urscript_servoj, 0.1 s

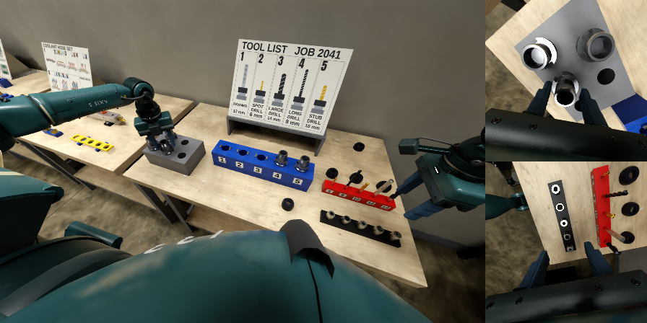R joints 98 69 -97 119 -87 89 -37, 389 -294 991, 0 0 -100, 100 -6 0, 60. L joints 85 71 -94 89 -92 80 -122, 458 441 914, 1 0 -100, 64 -77 0, 47. Torso joints 409. Base. Head 17 48. Camera 104 23 1334, 63 19 -75, 29 -96 0
servoj([1.7159, 1.1976, -1.6879, 2.0723, -1.5165, 1.5605, -0.6375]) # right
rq_move(116) # right
servoj([1.4806, 1.2366, -1.6479, 1.5550, -1.6003, 1.4033, -2.1220]) # left
rq_move(146) # left
set_torso([0.409])
set_base([0.000, 0.000, 0.0000])
set_head([0.2958, 0.8455])

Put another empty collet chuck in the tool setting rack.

rq_move(232) # left
